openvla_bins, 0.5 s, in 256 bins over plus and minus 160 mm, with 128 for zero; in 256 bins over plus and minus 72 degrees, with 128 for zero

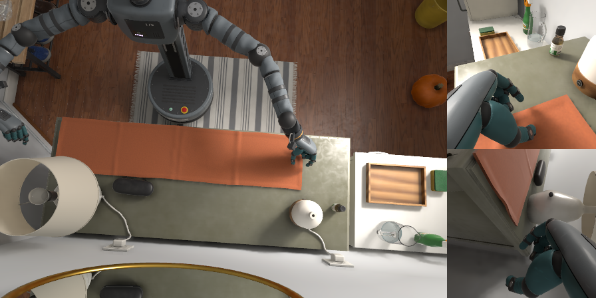R -790 -37 1188, -22 73 64, 95 31 -3, 31, tips 15 15 125, 15 78 125, 6 44 74, -10 40 66, -22 39 59. L 308 56 1235, -10 68 72, -99 -15 -1, 27, tips 15 -18 125, 15 -75 125, 7 -44 75, -10 -40 66, -21 -39 60. Camera 1259, 2 -14 -99

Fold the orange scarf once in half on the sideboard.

128 128 128 128 128 128 84 128 128 128 128 128 128 128 128 128 128 128 128 128 128 128 129 131 141 128 126 128 82 128 128 128 128 128 128 128 128 128 128 128 128 128 128 128
